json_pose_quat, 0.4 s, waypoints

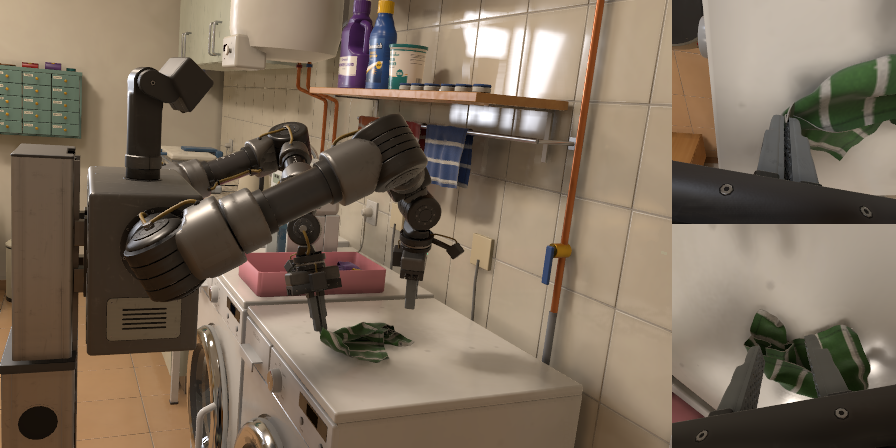R 606 -42 981, 14 22 -97, -51 -82 -25, 40. L 426 18 905, 15 -28 -95, 99 2 15, 3. Base. Camera -50 -1242 1375, 36 92 -18, 93 -35 8
{"right": {"position": [0.606, -0.042, 0.981], "rotation": [0.123, -0.954, 0.271, -0.036], "gripper": 0.040}, "left": {"position": [0.426, 0.018, 0.905], "rotation": [0.154, 0.698, 0.698, -0.047], "gripper": 0.003}, "base": [0.000, 0.000, 0.000]}

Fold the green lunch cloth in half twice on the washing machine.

{"right": {"position": [0.607, -0.037, 0.983], "rotation": [0.110, -0.961, 0.250, -0.049]}, "left": {"position": [0.408, 0.011, 0.887], "rotation": [0.159, 0.696, 0.698, -0.059], "gripper": 0.006}}
